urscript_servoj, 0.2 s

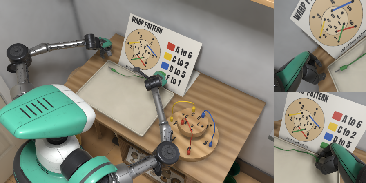R joints 90 19 -73 80 -122 61 -123, 643 66 72, -6 34 -94, 98 18 0, 1, tips 17 35 124, 19 58 125, 6 45 63, -11 43 56, -22 42 51. L joints 129 68 -116 102 65 -67 49, 599 374 100, -4 17 -98, -98 -21 0, 11, tips 15 -28 125, 15 -66 126, 6 -43 74, -10 -40 66, -21 -39 59. Torso joints 158. Base. Camera -52 -639 1356, 38 45 -80, 72 -69 -5
servoj([1.5645, 0.3384, -1.2739, 1.4003, -2.1344, 1.0694, -2.1472]) # right
rq_move(251) # right
set_thumb([0.017, 0.035, 0.124]) # right
set_index([0.019, 0.058, 0.125]) # right
set_middle([0.006, 0.045, 0.063]) # right
set_ring([-0.011, 0.043, 0.056]) # right
set_little([-0.022, 0.042, 0.051]) # right
servoj([2.2535, 1.1796, -2.0165, 1.7754, 1.1290, -1.1691, 0.8466]) # left
rq_move(225) # left
set_thumb([0.015, -0.028, 0.125]) # left
set_index([0.015, -0.066, 0.126]) # left
set_middle([0.006, -0.043, 0.074]) # left
set_ring([-0.010, -0.040, 0.066]) # left
set_little([-0.021, -0.039, 0.059]) # left
set_torso([0.158])
set_base([0.000, 0.000, 0.0000])

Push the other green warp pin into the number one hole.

rq_move(255) # right
set_thumb([0.022, 0.057, 0.115]) # right
set_index([0.020, 0.038, 0.115]) # right
set_little([-0.021, 0.041, 0.051]) # right
servoj([2.2496, 1.1562, -2.0238, 1.7831, 1.0985, -1.1917, 0.8569]) # left
set_thumb([0.015, -0.027, 0.125]) # left
set_base([0.000, 0.000, 0.0001])
